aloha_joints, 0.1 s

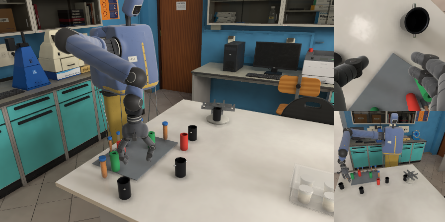R joints 112 44 -131 73 -70 22 -114, 886 -538 1046, -1 0 -100, -63 -78 0, 77, tips 0 -50 176, 15 49 178, -15 49 178. Torso joints 790. Base. Camera 1724 -1063 1666, -71 59 -38, 65 76 -2
[1.947, 0.770, -2.288, 1.277, -1.219, 0.384, -1.984, 0.50, 0.000, -0.050, 0.176, 0.015, 0.049, 0.178, -0.015, 0.049, 0.178, 0.790, 0.000, 0.000, 0.000]

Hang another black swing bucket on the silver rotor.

[1.907, 0.765, -2.300, 1.135, -1.220, 0.411, -2.219, 0.51, 0.000, -0.051, 0.177, 0.015, 0.049, 0.178, -0.015, 0.049, 0.178, 0.789, 0.000, 0.000, 0.000]
